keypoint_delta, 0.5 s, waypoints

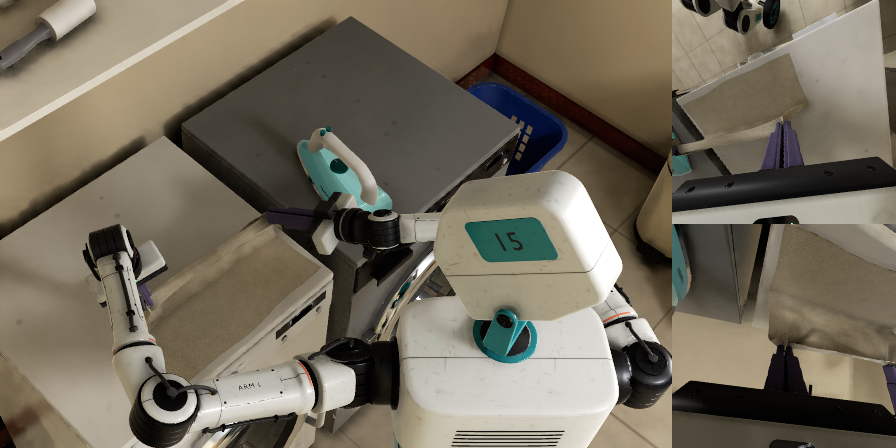R -32 1434 1153, -81 41 42, -47 0 -88, 3. L -263 1433 935, 8 97 24, -82 20 -54, 3. Camera 1567, 5 78 62, 100 -7 0

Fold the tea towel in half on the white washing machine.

R520529482522550480521550470 L552562447464485544479490533
